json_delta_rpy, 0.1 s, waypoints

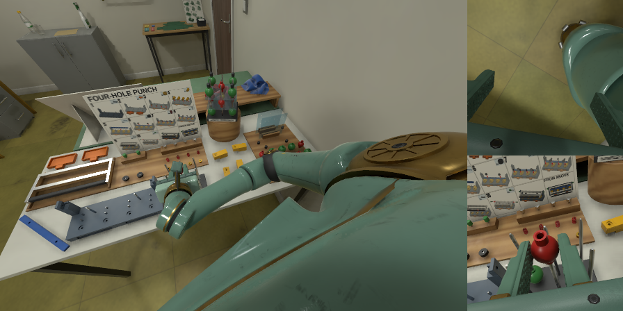R 456 -89 972, 86 -32 -40, -34 -94 0, 29. L 97 336 749, 0 0 -100, 0 -100 0, 110. Base. Head -38 51. Camera 109 -47 1418, 49 -39 -78, -62 -79 0

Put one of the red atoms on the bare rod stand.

{"right": {"position": {"x": 0.1, "y": 0.2, "z": -69.4}, "rotation": {"roll": 0.1, "pitch": -0.3, "yaw": -0.7}, "grip": 0.19}, "left": {"position": {"x": 0.1, "y": 0.0, "z": 0.2}}, "head": {"pan": 0.1, "tilt": 0.0}}
